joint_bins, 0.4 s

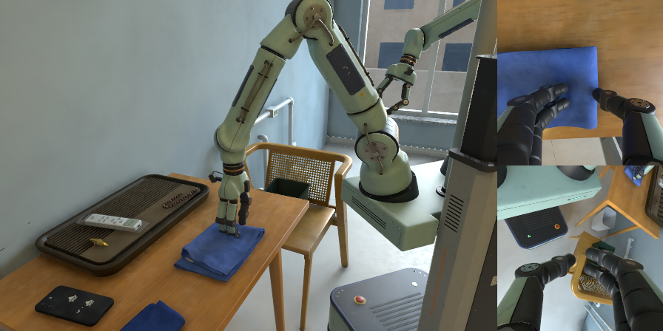R joints -37 6 -19 124 -2 64 -73, 380 -45 993, -12 49 -86, 45 80 39, 16, tips 0 -19 176, 15 19 178, -15 19 178. L joints 52 8 -33 123 -4 35 38, 110 647 782, 0 0 -100, 71 -70 0, 42, tips 0 33 177, 15 -31 178, -15 -31 178. Torso joints 400. Camera -782 873 1384, 87 -26 -41, -30 -95 -4

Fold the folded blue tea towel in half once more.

128 128 128 128 128 128 128 26 128 128 128 128 128 128 128 128 128 128 129 128 127 129 128 127 71 128 128 128 128 128 128 128 128 128 128
